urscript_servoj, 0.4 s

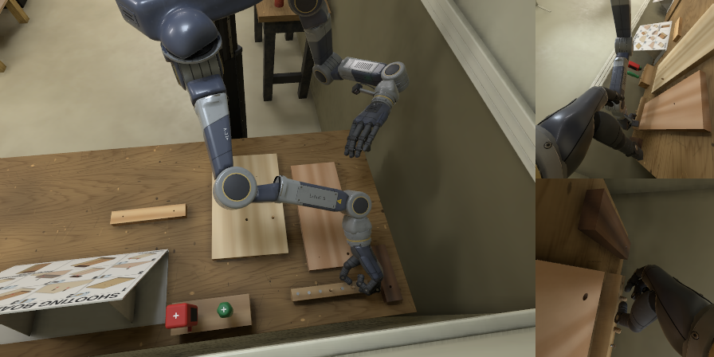R joints 26 68 -95 59 11 -68 32, 682 -289 38, 12 -76 -64, 99 16 0, 10, tips 17 29 106, 18 65 108, 6 43 74, -10 41 66, -21 39 60. L joints 35 27 -43 99 85 -76 -85, 467 12 152, 41 -56 -72, 24 82 -51, 96, tips 15 12 123, 21 -106 124, 4 -106 125, -13 -107 122, -28 -104 102. Torso joints 607. Base. Camera 546 -508 819, -29 36 -89, 75 66 2
servoj([0.4518, 1.1878, -1.6560, 1.0372, 0.1899, -1.1903, 0.5522]) # right
rq_move(227) # right
set_thumb([0.017, 0.029, 0.106]) # right
set_index([0.018, 0.065, 0.108]) # right
set_middle([0.006, 0.043, 0.074]) # right
set_ring([-0.010, 0.041, 0.066]) # right
set_little([-0.021, 0.039, 0.060]) # right
servoj([0.6196, 0.4731, -0.7542, 1.7263, 1.4772, -1.3243, -1.4792]) # left
rq_move(0) # left
set_thumb([0.015, 0.012, 0.123]) # left
set_index([0.021, -0.106, 0.124]) # left
set_middle([0.004, -0.106, 0.125]) # left
set_ring([-0.013, -0.107, 0.122]) # left
set_little([-0.028, -0.104, 0.102]) # left
set_torso([0.607])
set_base([0.000, 0.000, 0.0000])

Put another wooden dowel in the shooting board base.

servoj([0.4495, 1.1870, -1.6552, 1.0369, 0.1894, -1.1914, 0.5532]) # right
rq_move(242) # right
set_thumb([0.017, 0.032, 0.106]) # right
set_index([0.018, 0.060, 0.108]) # right
set_base([0.000, 0.000, 0.0001])
